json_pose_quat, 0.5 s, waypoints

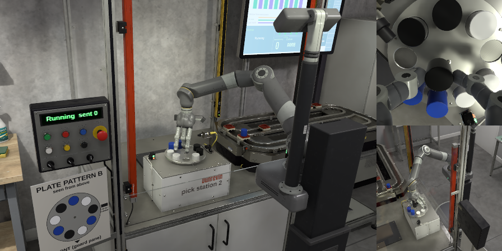R 640 269 1044, 0 0 -100, -78 62 0, 35, tips 0 -30 175, 30 94 177, 0 28 178, -30 101 174. Base. Camera -948 1052 1833, 83 -42 -36, -44 -90 3
{"arm": {"position": [0.640, 0.269, 1.044], "rotation": [0.001, 0.435, -0.900, 0.002], "gripper": 0.035, "thumb": [0.000, -0.030, 0.175], "index": [0.030, 0.094, 0.177], "middle": [0.000, 0.028, 0.178], "ring": [-0.030, 0.101, 0.174]}, "base": [0.000, 0.000, 0.000]}

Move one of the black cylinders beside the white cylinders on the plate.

{"arm": {"position": [0.572, 0.302, 1.044], "rotation": [0.003, 0.448, -0.894, 0.000], "gripper": 0.021, "thumb": [0.000, -0.022, 0.173], "middle": [0.000, 0.015, 0.173]}, "base": [0.000, 0.000, 0.001]}
